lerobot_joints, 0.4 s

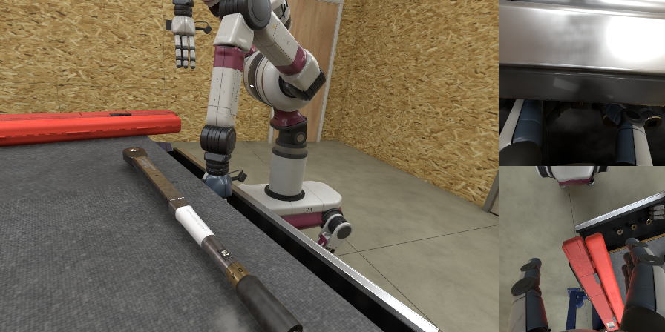R joints 166 2 58 82 151 81 148, 514 35 427, 0 0 -100, 0 100 0, 126, tips 0 -75 145, 23 74 147, 0 74 147, -23 74 147. L joints 145 22 -22 112 24 -13 -127, 472 451 30, 0 0 -100, -27 96 0, 31, tips 0 25 145, 23 -23 146, 0 -24 146, -23 -24 146. Torso joints 114. Camera 625 1115 447, -32 -88 -34, -95 31 8
{"right_j1.pos": 165.7, "right_j2.pos": 1.9, "right_j3.pos": 58.3, "right_j4.pos": 82.4, "right_j5.pos": 151.1, "right_j6.pos": 81.4, "right_j7.pos": 147.8, "right_grip.pos": 100, "right_thumb_x.pos": 0.0, "right_thumb_y.pos": -75.3, "right_thumb_z.pos": 145.1, "right_index_x.pos": 23.0, "right_index_y.pos": 73.6, "right_index_z.pos": 146.7, "right_middle_x.pos": 0.0, "right_middle_y.pos": 73.6, "right_middle_z.pos": 146.7, "right_ring_x.pos": -23.0, "right_ring_y.pos": 73.6, "right_ring_z.pos": 146.7, "left_j1.pos": 145.1, "left_j2.pos": 21.8, "left_j3.pos": -21.5, "left_j4.pos": 111.6, "left_j5.pos": 24.1, "left_j6.pos": -12.9, "left_j7.pos": -127.5, "left_grip.pos": 25, "left_thumb_x.pos": 0.0, "left_thumb_y.pos": 25.3, "left_thumb_z.pos": 144.7, "left_index_x.pos": 23.0, "left_index_y.pos": -23.5, "left_index_z.pos": 146.5, "left_middle_x.pos": 0.0, "left_middle_y.pos": -23.7, "left_middle_z.pos": 146.1, "left_ring_x.pos": -23.0, "left_ring_y.pos": -23.6, "left_ring_z.pos": 146.4, "t1.pos": 114.1}

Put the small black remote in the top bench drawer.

{"right_j1.pos": 165.7, "right_j2.pos": 1.9, "right_j3.pos": 58.3, "right_j4.pos": 82.4, "right_j5.pos": 151.1, "right_j6.pos": 81.4, "right_j7.pos": 147.8, "right_grip.pos": 100, "right_thumb_x.pos": 0.0, "right_thumb_y.pos": -75.3, "right_thumb_z.pos": 145.1, "right_index_x.pos": 23.0, "right_index_y.pos": 73.6, "right_index_z.pos": 146.8, "right_middle_x.pos": 0.0, "right_middle_y.pos": 73.6, "right_middle_z.pos": 146.8, "right_ring_x.pos": -23.0, "right_ring_y.pos": 73.6, "right_ring_z.pos": 146.8, "left_j1.pos": 144.8, "left_j2.pos": 22.0, "left_j3.pos": -21.3, "left_j4.pos": 111.5, "left_j5.pos": 24.0, "left_j6.pos": -12.5, "left_j7.pos": -127.5, "left_grip.pos": 13, "left_thumb_x.pos": 0.0, "left_thumb_y.pos": 13.2, "left_thumb_z.pos": 140.7, "left_index_x.pos": 23.0, "left_index_y.pos": -16.0, "left_index_z.pos": 144.6, "left_middle_x.pos": 0.0, "left_middle_y.pos": -17.7, "left_middle_z.pos": 144.6, "left_ring_x.pos": -23.0, "left_ring_y.pos": -15.1, "left_ring_z.pos": 144.4, "t1.pos": 114.1}
